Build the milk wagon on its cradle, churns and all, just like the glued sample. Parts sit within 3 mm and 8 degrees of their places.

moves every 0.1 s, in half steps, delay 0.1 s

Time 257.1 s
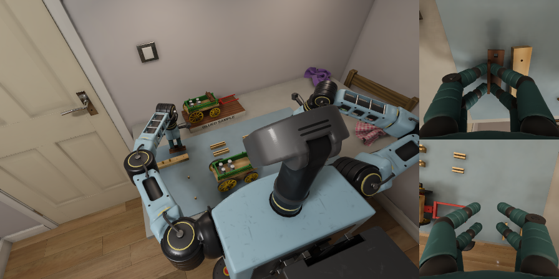C548 R578658408483595527589502546024t519480631i519520631m481520631r481480631e649626353 L441695415496600497525498403000t519507630i519493630m481492630r481506630e437631343

L504456495501494498500
L517434487500484500500
L534424476500470500500
L561426464500452500500
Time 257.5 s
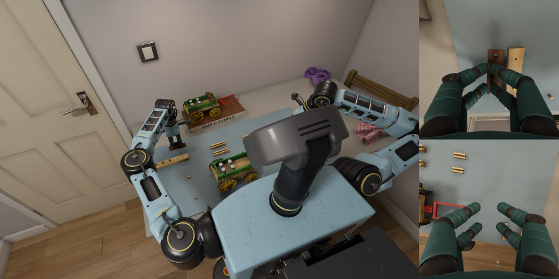C548 R578658408483595527589502546024t519480631i519520631m481520631r481480631e649626353 L443687414496600497530498405000t519507630i519493630m481492630r481506630e436628342

L586434453500434500500
L610450445498422499500e491470489
L625462437498414499500
L636472431498408499500
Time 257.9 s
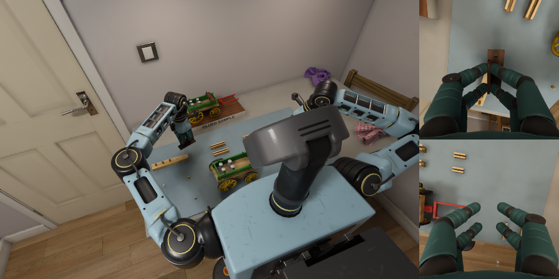C548 R578658408483595527589502546024t519480631i519520631m481520631r481480631e649626353 L464676405497600496569499428000t519507630i519493630m481492630r481506630e432621339

L641478428498406499500
L646478428499404497500
L649476429499404497500
L648474428498404499500i500542462m500541461
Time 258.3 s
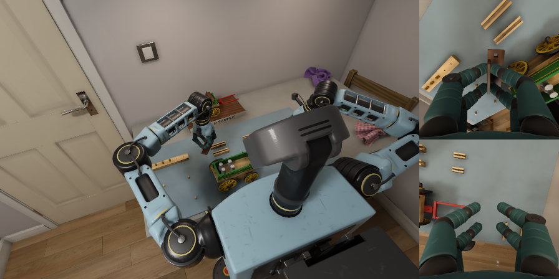C548 R578658408483595527589502546024t519480631i519520631m481520631r481480631e649626353 L491672394500600496597499477000t519507630i519493630m481492630r481506630e436618341

L645472429498408499500
L635478433498420499500
L623486439499436497500e567476527
L596500449499460497500
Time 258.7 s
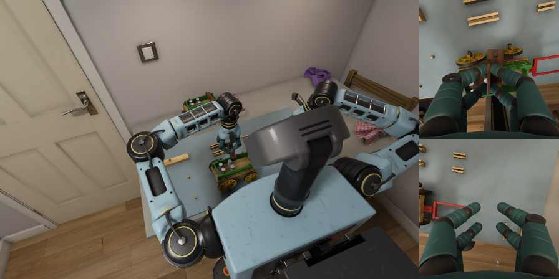C548 R578658408484595527589502546024t519480631i519520631m481520631r481480631e649626354 L516668385502600496597499526000t519507630i519493630m481493630r481506630e447613347

L568512462501480498500
L539520478
L519524488
hold
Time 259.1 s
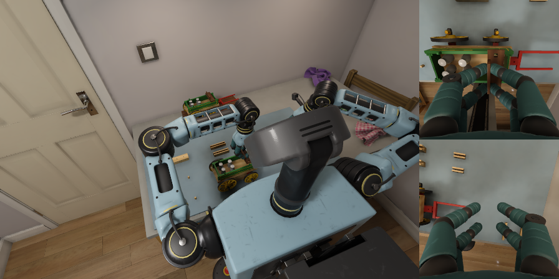C548 R578658408483595527589502546024t519480631i519520631m481520631r481480631e649626354 L526671381502600496594499534000t519507630i519493630m481493630r481506630e453613349

hold
L499502497
hold
hold
L500500500498500499500
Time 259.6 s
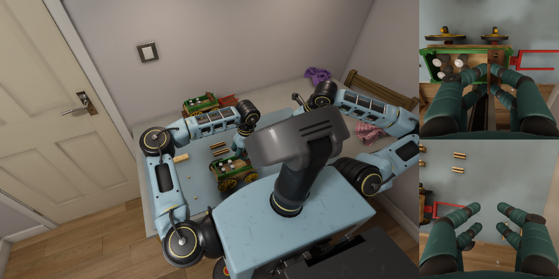C548 R578658408483595527589502546024t519480631i519520631m481520631r481480631e649626354 L526672380503600496594499534000t519507630i519493630m481493630r481506630e453613349

L502502501
L502506501
L501510498
L499508497
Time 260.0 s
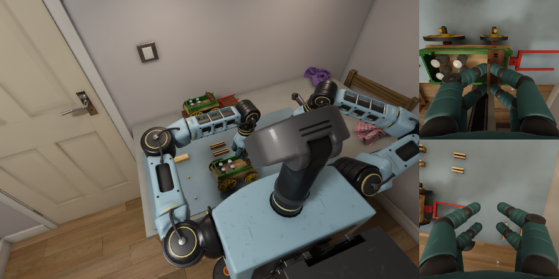C548 R578658408483595527589502546024t519480631i519520631m481520631r481480631e649626354 L526673381503600495594499534000t519507630i519493630m481493630r481506630e453614349

Lt500471480
hold
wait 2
L499504497
L497510497499500497500
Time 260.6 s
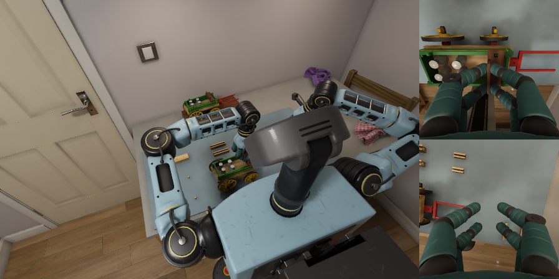C548 R578658408483595527589502546024t519480631i519520631m481520631r481480631e649626354 L526674381503600495594499534000t519507630i519493630m481493630r481506630e453614350

hold
hold
L499500497
hold
hold
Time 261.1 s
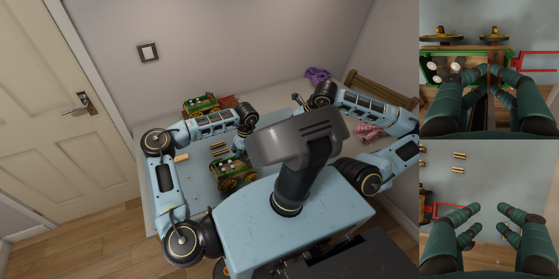C548 R578658408483595527589502546024t519480631i519520631m481520631r481480631e649626354 L526675381504600494594498534000t519507630i519493630m481493630r481506630e453615349

Lt500484492i500525485m500525484r500475484
Lt500501500i500501500m500499500r500499500
Lt500502500i500498500m500498500r500502500
Lt500504500i500496500m500497500r500504500
Lt500504499i500496499m500497499r500504499
Lt500503500
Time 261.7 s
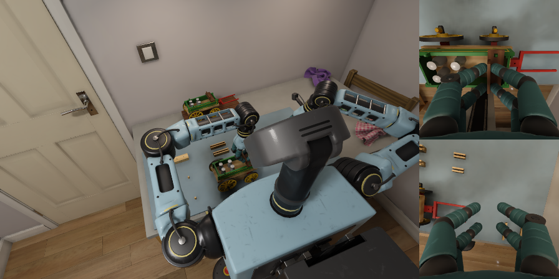C548 R578658408483595527589502546024t519480631i519520631m481520631r481480631e649626354 L526675381504600494594498534005t519510630i519489631m481489631r481510631e453615350

Li500498500m500498500r500504500
Lt500502501i500498501m500498501
Lt500502501m500498501
L499498497
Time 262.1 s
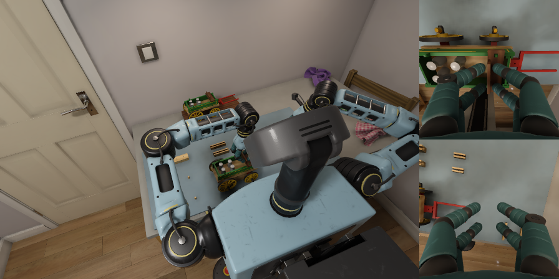C548 R578658408483595527589502546024t519480631i519520631m481520631r481480631e649626354 L526675381504600494594498534011t519514631i519486631m481486631r481514631e453615350

L499490497i500499500
L499476497t500501500m500499500
L499466497r500501500
L499460497
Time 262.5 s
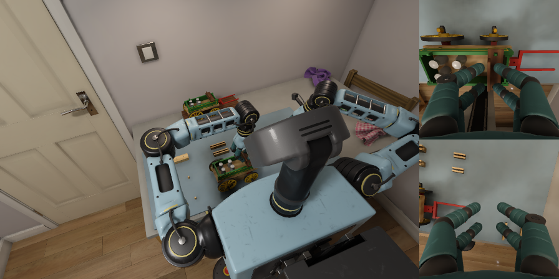C548 R578658408483595527589502546024t519480631i519520631m481520631r481480631e649626354 L526672381504600494594498534013t519515631i519485631m481485631r481515631e453614349

L499466497
L499478497
hold
hold
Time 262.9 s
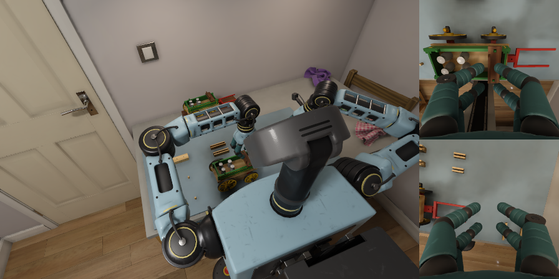C548 R578658408483595527589502546024t519480631i519520631m481520631r481480631e649626354 L526668381504600494594498534014t519515631i519485631m481485631r481515631e453612349

hold
L480502502t500504500i500496500m500496500r500503500
L459506507
L425508516500506500500i500497500m500497500
L396510525498512499500
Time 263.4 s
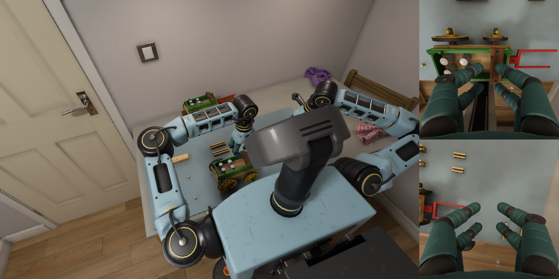C548 R578658408483595527589502546024t519480631i519520631m481520631r481480631e649626354 L522668382504600494594498534020t519518631i519482631m481482631r481517631e448613347

L373514532498520499500
L362518539496524501500
L355522539496528501500
L353522538496528501500
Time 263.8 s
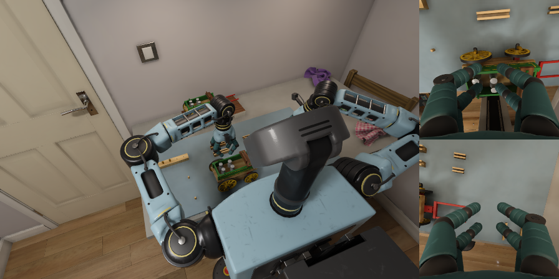C548 R578658408483595527589502546024t519480631i519520631m481520631r481480631e649626353 L500671387504600492597498522021t519519631i519481631m481481631r481518631e436617341

L352522538496528501500
L350520537496528501500
L348520536496528501500
L350520537497528501500
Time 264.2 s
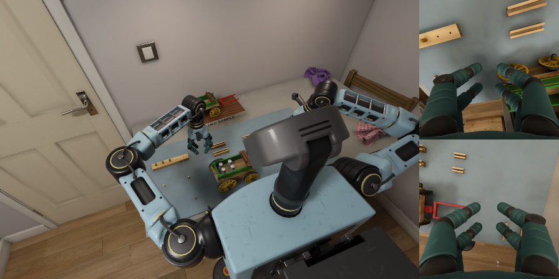C548 R578658408483595527589502546024t519480631i519520631m481520631r481480631e649626353 L474675394503599488600497505021t519519631i519481631m481481631r481518631e428620335

L357526535497528501500
L368534533497526501500
L392544526497522501500
L417554520499516504500
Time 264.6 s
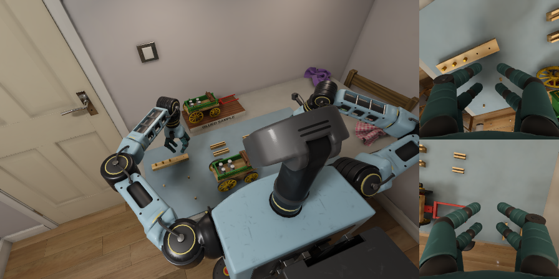C548 R578658408483595528589502546024t519480631i519520631m481520631r481480631e649626353 L449680399502599485599496489021t519519631i519481631m481481631r481518631e426624334

L445560513501510504500
L468560508501506503500
L486552504
L497542501
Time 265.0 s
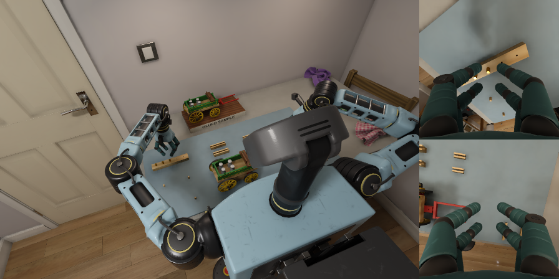C548 R578658408483595527589502546024t519480631i519520631m481520631r481480631e649626353 L440690401500599484599497483021t519519631i519481631m481481631r481518631e427628335

L501526498
hold
hold
hold
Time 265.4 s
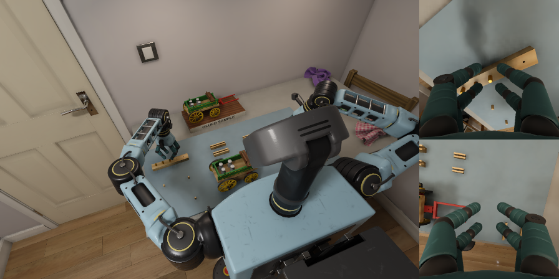C548 R578658408483595527589502546024t519480631i519520631m481520631r481480631e649626353 L439695402500599485599498483021t519519631i519481631m481481631r481518631e427629335

L503508499
L504516501
L504520501
L504518499
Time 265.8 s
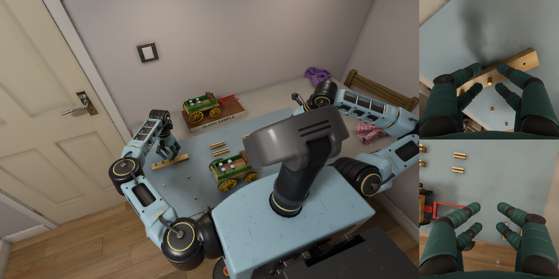C548 R578658408483595527589502546024t519480631i519520631m481520631r481480631e649626353 L440697402500599485599498483021t519519631i519481631m481481631r481518631e428630336

L503512499
hold
hold
hold
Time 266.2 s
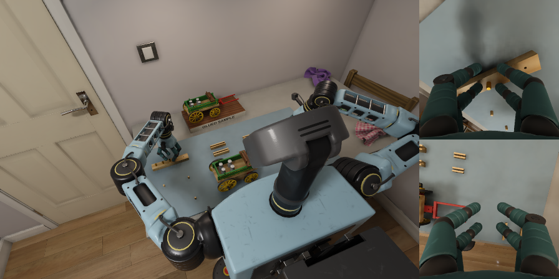C548 R578658408483595527589502546024t519480631i519520631m481520631r481480631e649626353 L440698402500599485599498483021t519519631i519481631m481481631r481518631e428631336

L499500497t500495500i500505500m500505500r500496500
hold
Lt500495500i500505500m500505500r500496500
Lt500495500i500505500m500505500r500496500
Lt500496500i500504500m500504500r500496500
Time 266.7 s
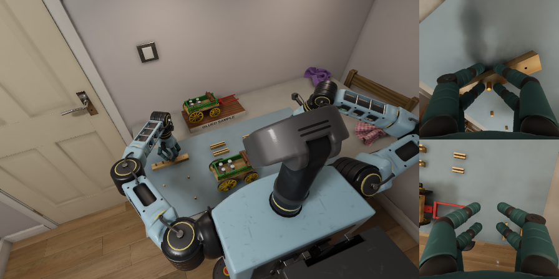C548 R578658408483595527589502546024t519480631i519520631m481520631r481480631e649626353 L440699402500599485599498483010t519513631i519487631m481487631r481514631e428631336

Lt500497499i500506498m500506498r500494498
Lt500489495i500519491m500518491r500482492
Lt500482490i500527483m500528483r500472484
Lt500485492i500522487m500526485r500474485
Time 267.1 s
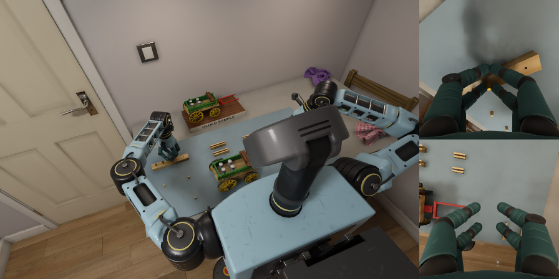C548 R578658408483595527589502546024t519480631i519520631m481520631r481480631e649626353 L440699402500599485599498483000t519507629i519496628m481490630r481510630e428631336

Lt500488494i500518489m500524487r500476487
Lt500489494i500517490m500523487r500477487
L499496496t500489495m500522488r500478488
L499488497e502488505
L499478497i500516491
L501470498t500489495
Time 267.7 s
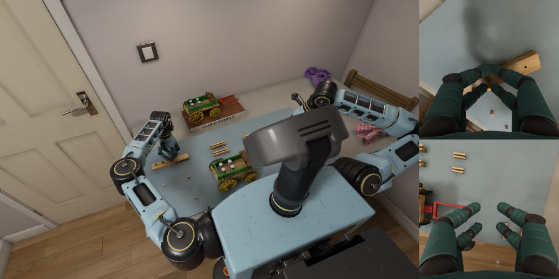C548 R578658408483595527589502546024t519480631i519520631m481520631r481480631e649626353 L440697402500599485599498483000t519507629i519496628m481491630r481510630e428630336

L501466498t500490495m500521489r500479489
L499474497i500515491m500520489r500480489
L499486497t500491496i500514492m500520490r500480490
Lm500519490r500481490
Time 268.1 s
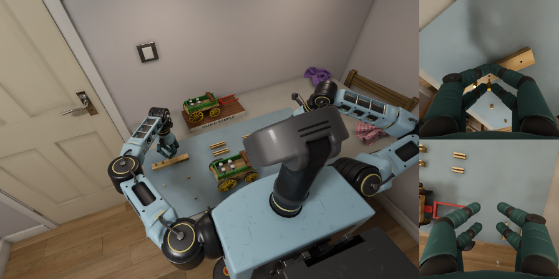C548 R578658408483595527589502546024t519480631i519520631m481520631r481480631e649626353 L440693402500599485599498483000t519507629i519496628m481491630r481510630e428628335

hold
Li500513493
L501496498t500492496m500518491r500482491
L501480498500502500500
L501458498500506500500
L503432497500514500500i500512493
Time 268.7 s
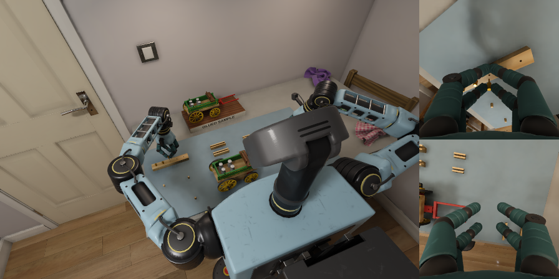C548 R578658408483595527589502546024t519480631i519520631m481520631r481480631e649626353 L440691402500599485598498482000t519507629i519496628m481491630r481510630e428626335

L510414495500524500500
L524408487500536500500
L537414479500546500500i500513493
L555428470500556500500
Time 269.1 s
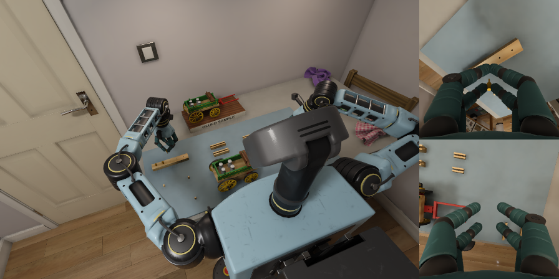C548 R578658408483595527589502546024t519480631i519520631m481520631r481480631e649626353 L441679401498599485595498470000t519507629i519496628m481491630r481510630e427622335

L572442463498564499500
L594458454498572499500
L612472446497580501500
L625486439498586499500
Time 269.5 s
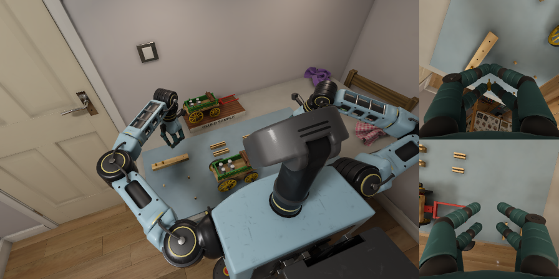C548 R578658408483595527589502546024t519480631i519520631m481520631r481480631e649626353 L453667394491599488574499433000t519507629i519496628m481491630r481510630e426616332

L630494437498590499500
L631500433498592499500
L630500429498594499500
L628500430496594499500e533490528
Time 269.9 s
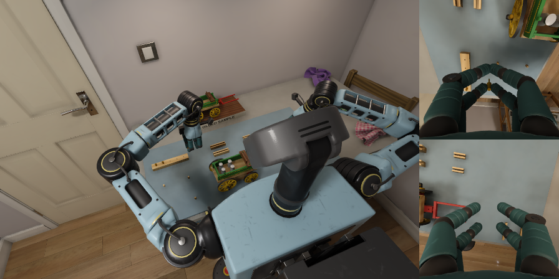C548 R578658408483595527589502546024t519480631i519520631m481520631r481480631e649626353 L473666384485599494529499404000t519507629i519496628m481491630r481510630e429615335

L627500432496594499500
L630502435496594499500
L631504433498594499500
L633504434498594499500
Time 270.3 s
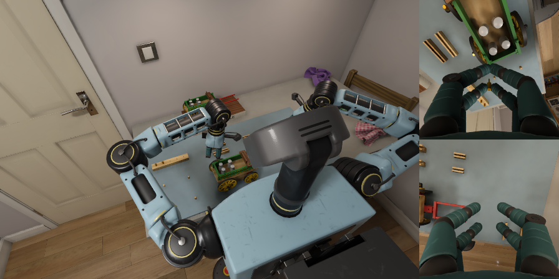C548 R578658408484595527589502546024t519480631i519520631m481520631r481480631e649626353 L493666374483599502473498404000t519507629i519496628m481491630r481510630e437614341

L633504434499594497500
L628510434499592497500
L619518437499586497500
L599532447498572499500
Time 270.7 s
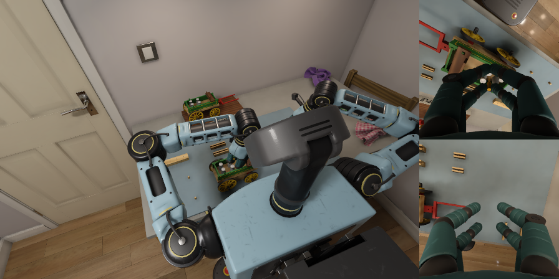C548 R578658408484595527589502546024t519480631i519520631m481520631r481480631e649626354 L515667366486598510426497432000t519507629i519496628m481491630r481510630e451614349

L576544458499556497500
L545564475501540498500
L520578490501530498500
L503578499501518498500
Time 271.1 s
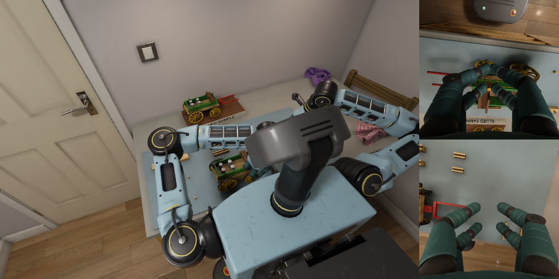C548 R578658408483595527589502546024t519480631i519520631m481520631r481480631e649626354 L527675362490598514409496460000t519507629i519496628m481491630r481510630e459618352

L497564503499510497500
L496546505
L497534503
hold
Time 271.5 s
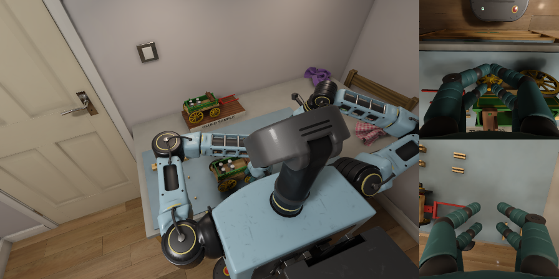C548 R578658408483595527589502546024t519480631i519520631m481520631r481480631e649626354 L527686363492599514406497466000t519507629i519496628m481491630r481510630e458623352

L498508499
hold
hold
hold
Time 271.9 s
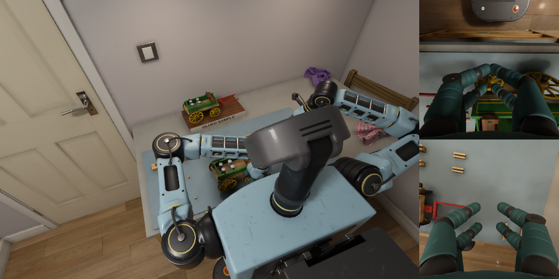C548 R578658408483595527589502546024t519480631i519520631m481520631r481480631e649626354 L527688363492599514406497465000t519507629i519496628m481491630r481510630e458623352

L498500499502500501500
L496502499
L496504499
L497504497502500501500
L497506497
L499506497
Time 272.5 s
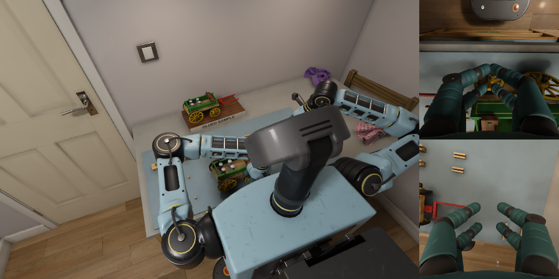C548 R578658408483595527589502546024t519480631i519520631m481520631r481480631e649626354 L527689364491598515406497465000t519507629i519496628m481491630r481510630e458623352

L499506497
hold
hold
hold
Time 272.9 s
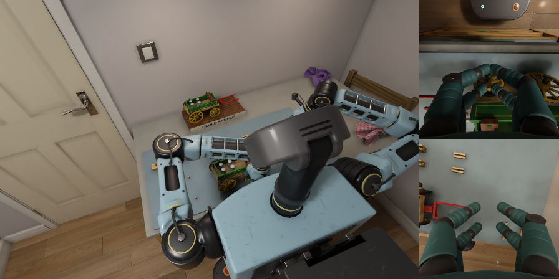C548 R578658408483595527589502546024t519480631i519520631m481520631r481480631e649626354 L527690364491598515406497465000t519507629i519496628m481491630r481510630e458624352

L497506497
L497514497502500501500
L497518497
L499516497
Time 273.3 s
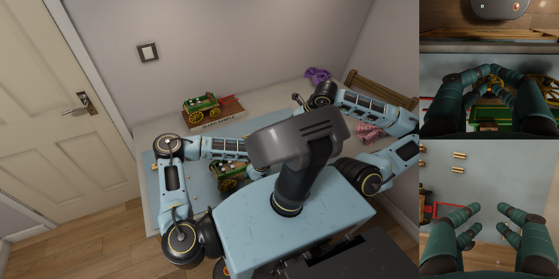C548 R578658408483595527589502546024t519480631i519520631m481520631r481480631e649626354 L526691364491598516406497465000t519507629i519496628m481491630r481510630e458624352

hold
L499504497
hold
hold
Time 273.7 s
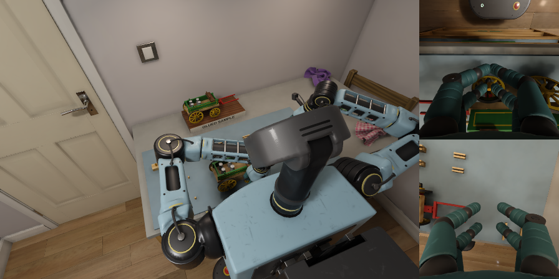C548 R578658408483595527589502546024t519480631i519520631m481520631r481480631e649626354 L526693364491598516406497466000t519507629i519496628m481491630r481510630e458625352

Lt500493497i500511494m500516492r500484492
Lt500499499i500502498m500508496r500492496
Lt500507502i500492502m500497500r500502500
Lt500509502i500489503m500494501r500506501
Lm500494501r500506501
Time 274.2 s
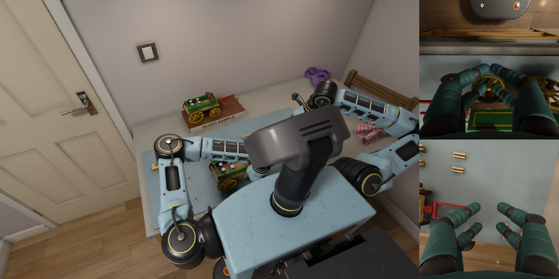C548 R578658408483595527589502546024t519480631i519520631m481520631r481480631e649626354 L526693363491598516406497466006t519512630i519490630m481488630r481512630e458625352

Lm500495501r500505501
Lm500498500r500502500
L501498498
L501490498
L501478498
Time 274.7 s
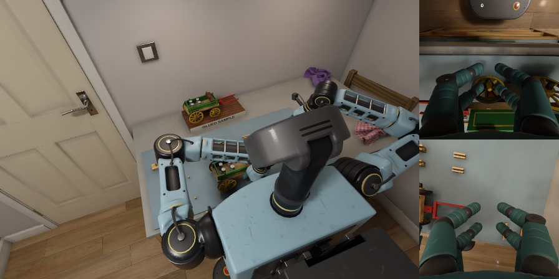C548 R578658408483595527589502546024t519480631i519520631m481520631r481480631e649626354 L526693364491598516406497465015t519516631i519485631m481484631r481516631e458625352

L501466498
L501460498
L499464497
hold
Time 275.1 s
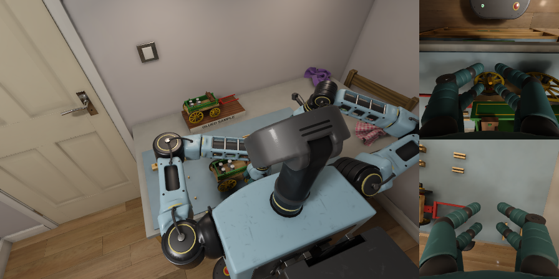C548 R578658408483595527589502546024t519480631i519520631m481520631r481480631e649626354 L527687364491598516406497465015t519516631i519485631m481484631r481516631e458622352

hold
L499498497
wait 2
L499478497500498500500t500503500i500497500m500498500r500502500
L496456499500496500500
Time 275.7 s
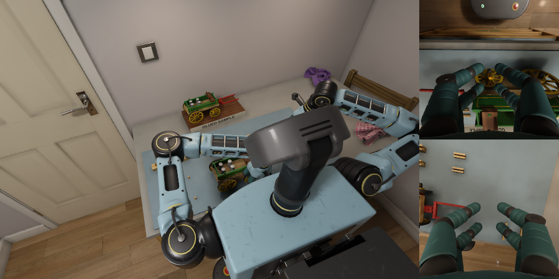C548 R578658408483595527589502546024t519480631i519520631m481520631r481480631e649626354 L527686364491598516406497465015t519516631i519485631m481484631r481516631e458622352

L486432504500486500500t500502500
L473420510500476500500
L451424519500462500500
L430438526500448500500
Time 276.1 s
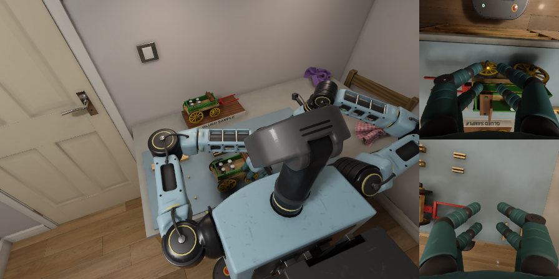C548 R578658408483595527589502546024t519480631i519520631m481520631r481480631e649626354 L524674364490598515410497457021t519519631i519482631m481482631r481518631e455616350

L402458538500432500500
L382476548500418500500
L365488553500410500500
L356494554500404500500
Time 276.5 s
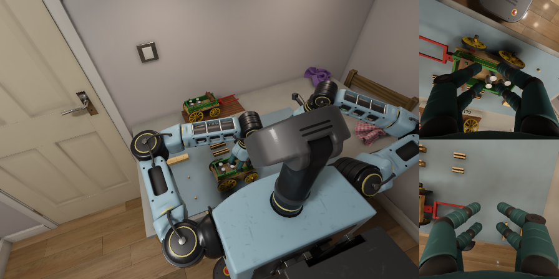C548 R578658408483595527589502546024t519480631i519520631m481520631r481480631e649626353 L507667369485598509435498424021t519519631i519482631m481482631r481518631e441614344

L355498553500402500500e423500446
L355500553500402500500
L356500554500402500500
L354500555500402500500
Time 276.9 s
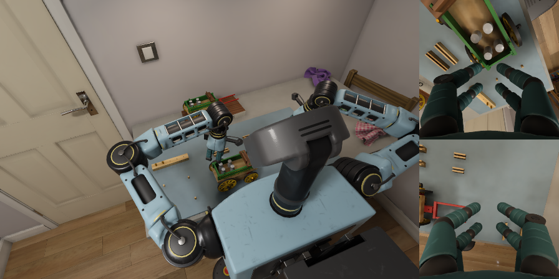C548 R578658408483595527589502546024t519480631i519520631m481520631r481480631e649626353 L483667377484599499488497401021t519519631i519482631m481482631r481518631e429615335

L354500555502402501500
L355500553501402503500
L357502552501402503500
L360504551502404501500
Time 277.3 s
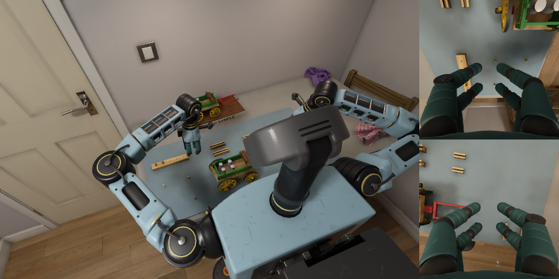C548 R578658408483595527589502546024t519480631i519520631m481520631r481480631e649626353 L464666384487599491539497408021t519519631i519482631m481482631r481518631e424616330

L367512547502410501500
L377522542501416503500
L395540536501424503500
L414558528503432503500
